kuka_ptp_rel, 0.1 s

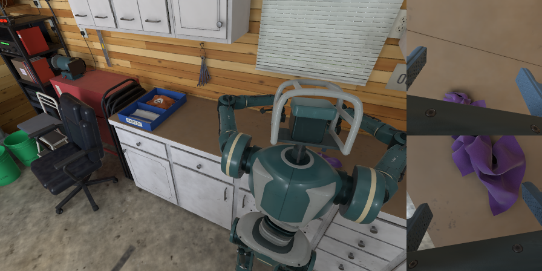R joints 97 26 -97 80 97 -87 -38, 530 -115 174, 0 1 -100, 100 3 0, 110. L joints 100 32 -101 85 99 -84 -36, 522 151 176, 0 -2 -100, 100 5 0, 110. Torso joints 490. Base. Camera -559 6 984, 67 39 -63, 47 -88 -5

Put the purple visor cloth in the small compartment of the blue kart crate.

R: PTP_REL {A1 0.00, A2 -0.06, A3 -0.01, A4 -0.06, A5 0.00, A6 -0.01, A7 0.00}
L: PTP_REL {A1 -0.02, A2 0.03, A3 0.00, A4 -0.02, A5 0.00, A6 0.01, A7 -0.05}
L: GRIP(110.0)
SET_base({forward 0.6, left -11.2, turn_left 0.00})
